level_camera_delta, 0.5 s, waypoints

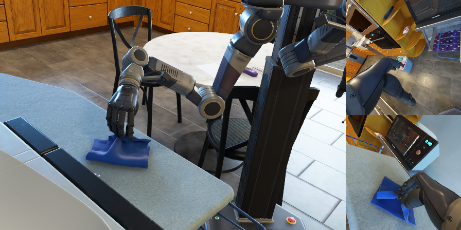R -89 541 852, -4 94 -33, -10 -33 -94, 0, tips 17 37 124, 27 48 125, 3 47 126, -13 47 121, -28 49 109. L 449 346 743, 0 100 0, -3 0 100, 96, tips 15 12 123, 21 -106 124, 4 -106 125, -13 -107 122, -28 -104 102. Camera 1479, 4 48 88, 100 -8 0

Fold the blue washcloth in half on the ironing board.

R502534518490500501501t501521492i493488494m501494496r500500500l500500500 L500500500500500500500
